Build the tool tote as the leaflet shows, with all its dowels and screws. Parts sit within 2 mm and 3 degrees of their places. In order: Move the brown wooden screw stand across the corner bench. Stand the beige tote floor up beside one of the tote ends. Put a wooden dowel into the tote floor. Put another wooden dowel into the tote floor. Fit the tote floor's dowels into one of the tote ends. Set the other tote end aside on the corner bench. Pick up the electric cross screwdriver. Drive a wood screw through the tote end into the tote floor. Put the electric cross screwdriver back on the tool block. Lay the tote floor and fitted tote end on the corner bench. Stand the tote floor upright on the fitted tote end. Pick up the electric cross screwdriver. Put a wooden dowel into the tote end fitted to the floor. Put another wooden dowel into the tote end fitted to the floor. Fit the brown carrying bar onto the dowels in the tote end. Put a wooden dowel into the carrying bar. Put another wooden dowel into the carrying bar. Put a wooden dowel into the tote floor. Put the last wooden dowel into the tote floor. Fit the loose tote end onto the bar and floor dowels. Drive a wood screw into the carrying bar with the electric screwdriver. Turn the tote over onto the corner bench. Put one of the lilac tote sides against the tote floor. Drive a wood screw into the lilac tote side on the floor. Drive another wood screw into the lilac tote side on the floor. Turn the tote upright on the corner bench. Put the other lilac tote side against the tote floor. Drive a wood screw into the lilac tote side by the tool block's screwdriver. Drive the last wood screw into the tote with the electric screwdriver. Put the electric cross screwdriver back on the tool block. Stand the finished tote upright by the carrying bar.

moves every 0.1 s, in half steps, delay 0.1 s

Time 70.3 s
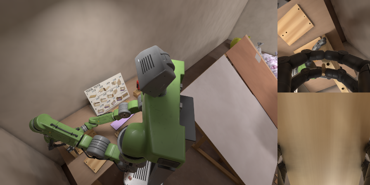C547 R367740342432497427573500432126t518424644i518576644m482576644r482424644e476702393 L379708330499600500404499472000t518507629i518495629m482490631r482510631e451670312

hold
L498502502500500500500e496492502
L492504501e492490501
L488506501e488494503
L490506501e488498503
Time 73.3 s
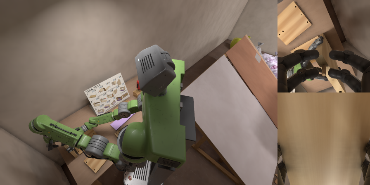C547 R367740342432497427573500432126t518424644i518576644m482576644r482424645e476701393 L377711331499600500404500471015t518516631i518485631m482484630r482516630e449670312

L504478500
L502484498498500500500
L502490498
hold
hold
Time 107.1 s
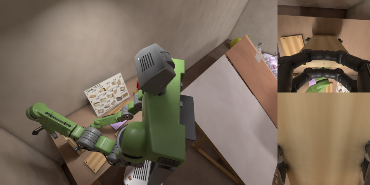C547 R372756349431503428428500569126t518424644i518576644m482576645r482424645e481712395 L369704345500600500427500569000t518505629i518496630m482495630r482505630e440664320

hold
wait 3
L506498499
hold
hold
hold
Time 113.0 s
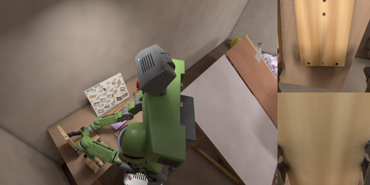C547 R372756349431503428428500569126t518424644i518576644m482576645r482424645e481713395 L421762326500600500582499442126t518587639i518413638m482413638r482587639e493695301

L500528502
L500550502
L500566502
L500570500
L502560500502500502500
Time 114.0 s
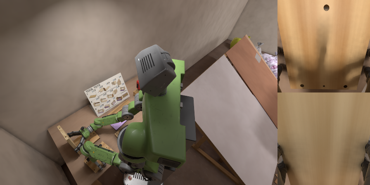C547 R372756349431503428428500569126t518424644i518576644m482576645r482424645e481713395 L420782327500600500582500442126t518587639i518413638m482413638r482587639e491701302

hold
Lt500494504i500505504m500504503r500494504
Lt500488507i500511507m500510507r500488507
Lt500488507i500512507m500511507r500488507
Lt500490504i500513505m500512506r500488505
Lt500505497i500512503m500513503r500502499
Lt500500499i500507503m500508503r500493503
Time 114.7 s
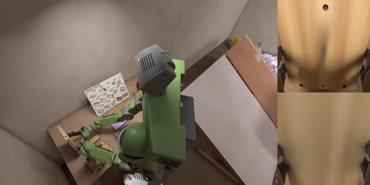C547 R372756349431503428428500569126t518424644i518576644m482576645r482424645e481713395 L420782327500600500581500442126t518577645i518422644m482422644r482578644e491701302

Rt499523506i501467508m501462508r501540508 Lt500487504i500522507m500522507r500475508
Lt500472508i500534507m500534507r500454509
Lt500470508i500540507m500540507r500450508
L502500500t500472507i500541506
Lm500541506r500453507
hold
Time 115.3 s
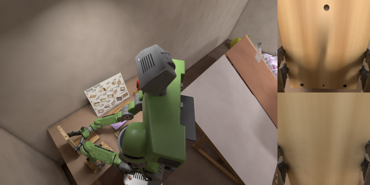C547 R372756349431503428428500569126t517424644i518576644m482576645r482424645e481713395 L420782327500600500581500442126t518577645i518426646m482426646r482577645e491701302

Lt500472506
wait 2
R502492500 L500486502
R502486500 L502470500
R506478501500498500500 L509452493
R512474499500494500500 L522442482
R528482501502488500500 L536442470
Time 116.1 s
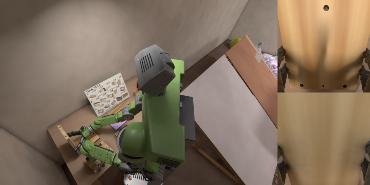C547 R372755349431503428428500569126t517424644i518576644m482576645r482424645e483714395 L420777326500600500581500442126t518576645i518426646m482425645r482576645e493700301

R536488502502484500500 L545452459
R542494501500480500500 L543464461
R542494501500480500500 L530476471
R538500500500482500500 L516486484
R532502500502484500500
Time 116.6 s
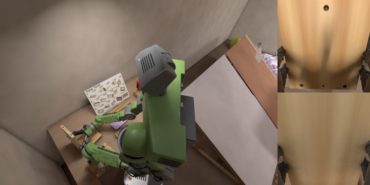C547 R382752349442503419419499558126t517424644i518577644m482576644r482424645e486715397 L429766318499600500581501442126t518576645i518426646m482426645r482576645e504695298

R520506500502488500500
R512512501 Lt500471506i500540506m500540506
R506510501
R504508500500500498500
R502504500
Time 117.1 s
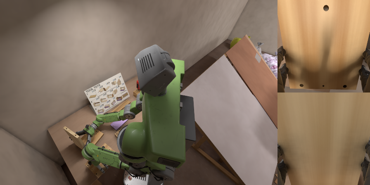C547 R386755348449503414414499551126t517424644i518577644m482576644r482424645e485714398 L430766317500600500582500442126t518576645i518426645m482425645r482576645e504695298

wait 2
Rt501517505i500475507m500472507r500530507
Rt500506502i500492503m500491504r500510504
Rt500499500i500501500m500501500r500500501
Rt500499500r500499500
Rt500498500i500501501m500500499r500499500
Rt500498500i500501500m500501499r500499500
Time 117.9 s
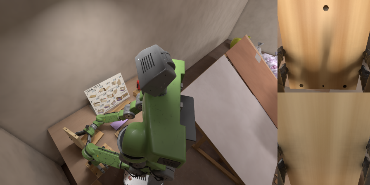C547 R386756348449503414414500551126t517421644i518580643m482580643r482420644e485714398 L430766317500600500582500442126t518576645i518425645m482425645r482576645e504695298

Rt500495497i500504498m500505496r500496498
Rt501491493i500508494m500513491r500492494
Rt501489492i500511491m500516490r500489491
Rt501493495i500508494m500511493r500492494
Ri500504497m500503498r500496497
Rm500498501
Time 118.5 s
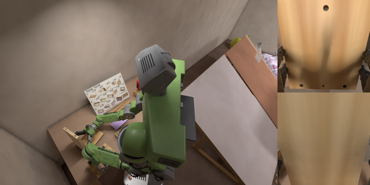C547 R386756349449503414414500551126t518411637i518588637m482592635r482412638e485714398 L430766317500600500582500442126t518576645i518425645m482425645r482576645e504695298

Ri500499500m500496502
Rm500497502
hold
R504500502
R505500505
R512498516 Lt500470507i500540507m500539507
R519496526
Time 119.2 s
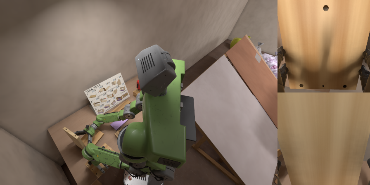C547 R387756349449503414414500551126t518410636i518590636m482590636r482410636e485714398 L430766317500600500582500442126t518576645i518425645m482425645r482576645e504695298

R526496539
R527498543
R522498537
R515496524
R509496511
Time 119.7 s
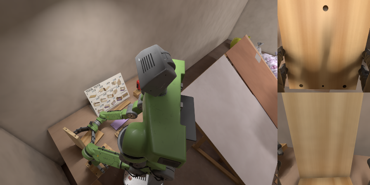C547 R391756357449504414414500551126t518410636i518590636m482590636r482410636e491716401 L430766317500600500582500442126t518575645i518425645m482425645r482575645e504695298

hold
R502498500
hold
L502496500
R502488500e496484502 L502488500e500498500
R502472500e496468502 L502472500e498482500
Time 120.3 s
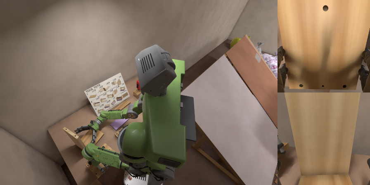C547 R393756359449503414414500551126t518410636i518590636m482590636r482410636e492716401 L430766317500600500582500442126t518575645i518425645m482425645r482575645e504695298

R502458500e496456502 L502458500e498462500
R502460498e498458500 L504458500e498458500
R502466498e498466500 L504466500e498466500
hold
hold
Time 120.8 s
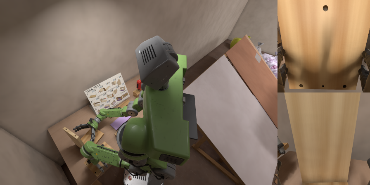C547 R393747359449503414414500551126t518410636i518590636m482590636r482410636e491707401 L430757317500600500582500442126t518575645i518425645m482425645r482575645e504687298

hold
hold
hold
B500500499
B497497492
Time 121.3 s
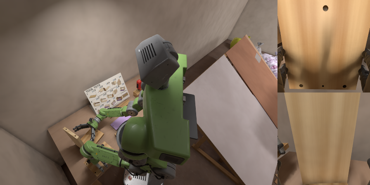C547 R393747359449503414414500551126t518410636i518590636m482590636r482410636e491707401 L430757317500600500582500442126t518575645i518425645m482425645r482575645e504687298

B492492478
B486487462
B481482448
B476478437
L506494503 B473476430
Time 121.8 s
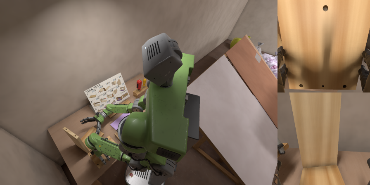C547 R402747379439504421421500561126t518410636i518590636m482590636r482410636e503707408 L435757333500600500574500433126t518575645i518425645m482425645r482575645e506687304

B471475426
B471475425
B473477429
B476480437
B481483448
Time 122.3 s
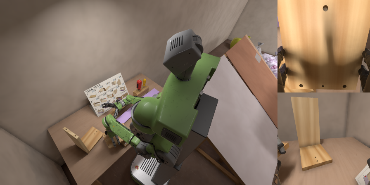C547 R434747419421503439439500579126t518410636i518590636m482590636r482410636e538707420 L453757366500600500554500416126t518575645i518425645m482425645r482575645e514687319

B486486461
B492491476
hold
Lt500469506i500540507m500539507
hold
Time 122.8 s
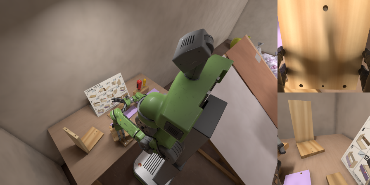C547 R449747432415503448448500585126t518410636i518590636m482590636r482410636e555707423 L462757377499600500546500411126t518575645i518425645m482425645r482575645e519687325

hold
hold
hold
L506496501
hold
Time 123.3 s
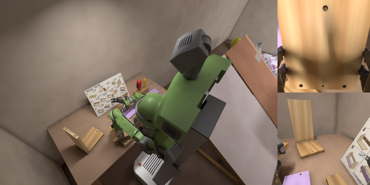C547 R448747431415503447447500585126t518410636i518590636m482590636r482410636e554707423 L461757377500600500546500411126t518575645i518425645m482424645r482575645e519687325

hold
hold
L498484502500500498500
L497464506500500496500
L494436513503502494500e484492514
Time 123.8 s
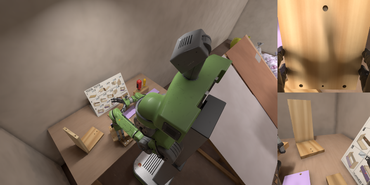C547 R448747431415503447447500585126t518410636i518590636m482590636r482410636e554707423 L461755377501600500546500411126t518575645i518425645m482424645r482575645e518687325

L491416521503502488500e473496525
L488404535506500481500e453492541
L488404551509498473500e437480553
L492416570514494463500e427474560
L496428584517490456500e418466561
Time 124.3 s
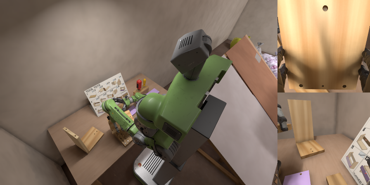C547 R448747431415503447447500585126t518410636i518590636m482590636r482410636e555707423 L459734386516599506546498411126t518575645i518424645m482424645r482575645e510684333

Re500500500 L497436590520488452500e418462561
L495436592524486452500
L491432592526484453500
L487424591528482453500
L484420587528480453500
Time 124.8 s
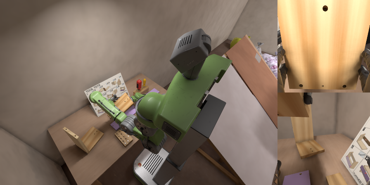C547 R448747431415503448447500585126t518410636i518590636m482590636r482410636e555707423 L458719408549584524553494415126t518575645i518424645m482424645r482575645e490674347

L481416580529480455500
L475408574531478457500e447478524
Re498500502 L472402567533476460500e454498517
L467398555533478462500e460500511
L465396542532478464500e467494506
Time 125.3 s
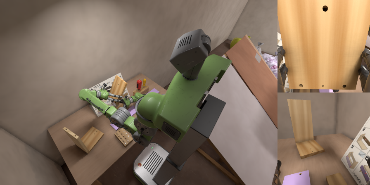C547 R448747431415503448447500585126t518410636i518590636m482590636r482410636e555707422 L452694431569547554565491425126t518575645i518424645m482424645r482575645e475667354

L462394530534478466500e474492497
L461396520534476468500e483498492
L461408504536476472500
L465428492535476478500
L476472481530480487500
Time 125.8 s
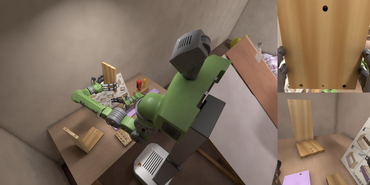C547 R448747431415503447447500585126t518410636i518590636m482590636r482410636e555708422 L443671437566513574575491435126t518575645i518424645m482424645r482575645e470666353

L489518475521484496500
L503562474512490503500
L511580477505494507500
L512570483
L509544489500498504500
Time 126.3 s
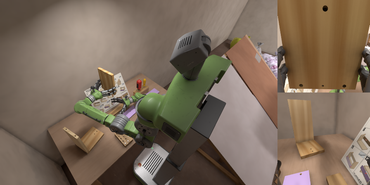C547 R448747431415503447447500585126t518410636i518590636m482590636r482410636e555708422 L440679431556498583583499444126t518575645i518424645m482424645r482575645e475674347

L507518495
hold
L504498498
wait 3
R504484502498498502500i500501500m500499501r500501501
R505466507496496504500t500506503i500493504m500491505r500509505
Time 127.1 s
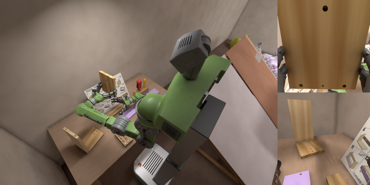C547 R448747431415503447447500585126t518410636i518590636m482590636r482410636e555708422 L441683430555499583583500445126t518575645i518424645m482424645r482575645e476676346

R507436513493490507500t500502502i500500501m500498502r500502502
R506412517491486509500t500504502i500495503m500493503r500507503
R505392523491482509500t500510505i500484507m500483507r500517507
R505382527491480509500t500499500i500500501m500502499r500498499
R505378529493478509500i500504498
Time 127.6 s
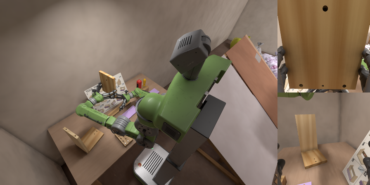C547 R449730435420496440440502580126t518415639i518584639m482581641r482418641e554706425 L441683430555499583583500445126t518575645i518424645m482424645r482575645e476676346

R507378527495478507500
R507378525498478504500
R507376525500478502500
R507374523504478500500
R507376523506480499500
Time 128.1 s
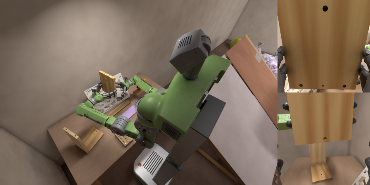C547 R450698442433490427426502567126t518412638i518588638m482588638r482412638e548699433 L441683431555499583583500445126t518575645i518424645m482424645r482575645e476676346

R507384523508482499500
R505396523508486499500
R504422517508490499500 Lt501468506r500456506
R503448508506494499500
R504476502502496498500
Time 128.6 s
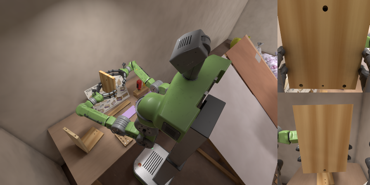C547 R451671447444497418417499556126t518412638i518588638m482588638r482412638e540687444 L441683431555500583583500445126t518575645i518424645m482424645r482575645e476676346

hold
hold
hold
R497498492
R492498483
R483498470498500502500
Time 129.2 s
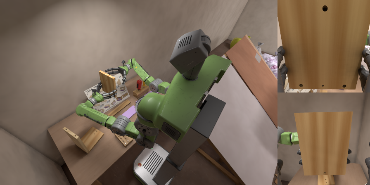C547 R451668447445498417417499555126t518412638i518588638m482588638r482412638e539685445 L441683431555500583583500445126t519575645i518424645m482424645r482575645e476676346

R476500461
R473500457
R475498459
R480496463
R484496468
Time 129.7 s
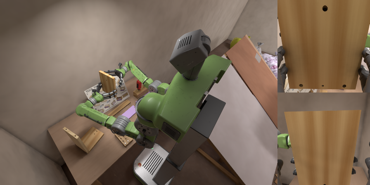C547 R445668438445497416416500555126t518412638i518588638m482588638r482412638e537687441 L441683430555499583583500445126t519575645i518424645m482424645r482575645e476676346

R491496477
R496498485498500500500
hold
R502500496
R502498498
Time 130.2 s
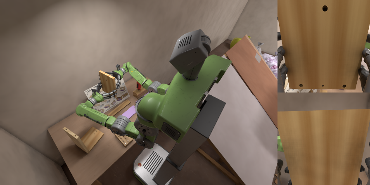C547 R442668433445496416416500555126t518412638i518588638m482588638r482412638e535687438 L441683430555499583583500445126t519575645i518424645m482424645r482575645e476676346

hold
Rt500506503i500498501m500497502r500504502
Rt500511507i500493505m500491506r500509506
Rt500514508i500489507m500488508r500512508
Ri500490507m500488507r500511507
Rt500508502i500489505m500487504r500513504
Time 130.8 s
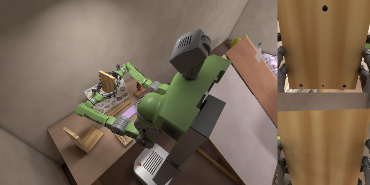C547 R442668433445496416416500555126t518421644i518583641m482581643r482419643e535687438 L441683430555499583583500445126t519575645i518424645m482424645r482575645e476676346

Rt500495497i500489504m500498501r500502501
Rt500504501i500487504m500483506r500516505
Rt500516505i500473507m500468508r500532508
Rt500527507i500458507m500453507r500548508
Rt500525506i500458507m500454507 Lt500468506r500457506
Rr500547507
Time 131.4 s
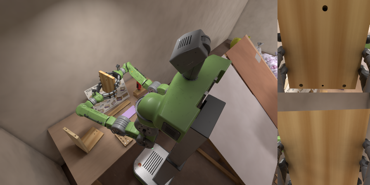C547 R442668433445496417417500555126t518424645i518575645m482575645r482424645e536687438 L440683430555499583583500445126t518575645i518424645m482424645r482575645e476677346

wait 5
R504498496
hold
hold
hold
Lt500476506i500530507m500530507r500468507
Lt500492503i500510504m500510504r500490504
Lt500501500i500499500m500499500r500501500
Lt500501500i500499499m500499500r500501500
Lt500501500i500499499m500499500r500501500
Lt500501500i500498499m500498500r500501500
Lt500505497i500494496m500495497r500504497
Rt500523506i500457507r500546507 Lt500510493i500488492m500492494r500509494
Lt500510492i500488491m500491493r500511492
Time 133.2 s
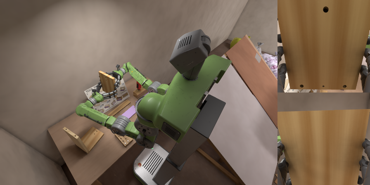C547 R442668433445496416416500555126t518424645i518575645m482575645r482424645e536687438 L441683430555499583583500445126t518580644i518420643m482420644r482580644e476676346

Lt500506495i500492494m500494495r500507495
Lt500501499i500498499m500497498
Li500502502
Lr500499500
hold
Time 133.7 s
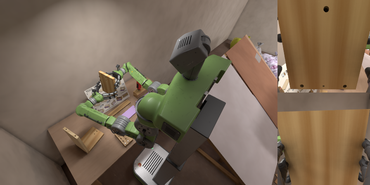C547 R442668433445496416416500555126t518424645i518575645m482575645r482424645e536687438 L441683430555499583583500445126t518588637i518410636m482412638r482589637e476676346

hold
L500498496
L497498492
L487498476
L476500461
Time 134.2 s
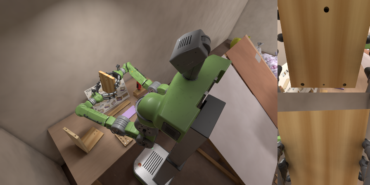C547 R442668433445496416416500555126t518424645i518575645m482575645r482424645e536687438 L440683429555499583583500445126t518588638i518412638m482412638r482588637e476676346

L468498446
L465498441
L472498450
L482498468
L494498485
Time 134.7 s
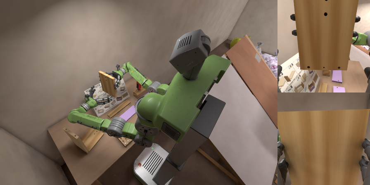C547 R442668433445496416416500555126t518424645i518575645m482575645r482424645e536687438 L431683417555499583583500445126t518588638i518412638m482412638r482588637e471675343

hold
hold
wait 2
L504498498
hold
hold
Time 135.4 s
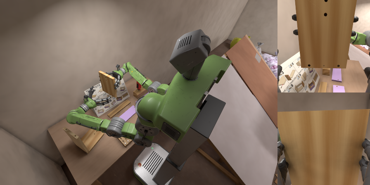C547 R442668433445496416416500555126t518424645i518575645m482575645r482424645e536687438 L431683416555499583583500445126t518588638i518412638m482412638r482588637e470674342

hold
R504492498499504506500
R504484498499510512500
R504478496499518522500
R506474497498526530500
R507476495496532536500
